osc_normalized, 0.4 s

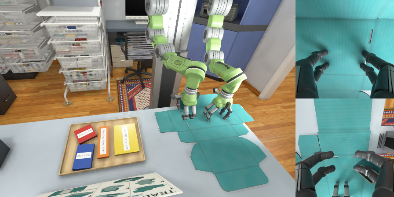R 547 -116 931, 0 0 -100, -100 -1 0, 45, tips 18 -31 131, 18 30 131, -18 30 131, -18 -30 131. L 562 74 897, 1 -1 -100, -1 100 -1, 80, tips 18 48 146, 18 -48 147, -18 -48 147, -18 48 147. Base. Camera 1049 -426 1500, -74 16 -65, 17 98 5

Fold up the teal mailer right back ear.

[0.081, -0.267, 0.099, 0.076, 0.017, -0.408, 0.29, 0.000, 0.000, 0.000, 0.000, 0.000, 0.000, 0.000, 0.000, 0.000, 0.000, 0.000, 0.000, 0.000, 0.000, 0.000, 0.000, 0.000, 0.000, -0.27, 0.000, 0.000, 0.000, 0.000, 0.000, 0.000, 0.000, 0.000, 0.000, 0.000, 0.000, 0.000, 0.000, 0.000, 0.000]
